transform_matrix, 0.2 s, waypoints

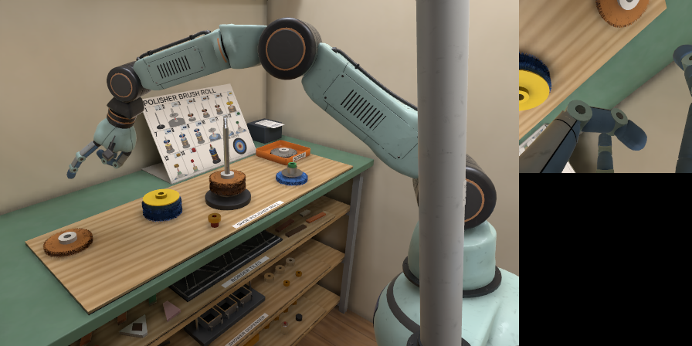R 655 296 176, 42 15 -89, 84 31 45, 107, tips 0 28 101, 68 39 147, -68 38 147. Base. Camera -182 671 535, 61 -68 -40, -75 -67 0
matrix: -0.348 0.838 0.420 0.655 0.937 0.313 0.153 0.296 -0.003 0.447 -0.895 0.176; gripper: 0.107; thumb: 0.000 0.028 0.101; index: 0.068 0.039 0.147; middle: -0.068 0.038 0.147
base: 0.000 0.000 0.000

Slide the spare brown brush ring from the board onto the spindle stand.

matrix: -0.413 0.814 0.408 0.655 0.911 0.370 0.182 0.333 -0.003 0.447 -0.895 0.137; thumb: 0.000 0.027 0.100; middle: -0.068 0.039 0.147
base: 0.000 -0.001 0.000
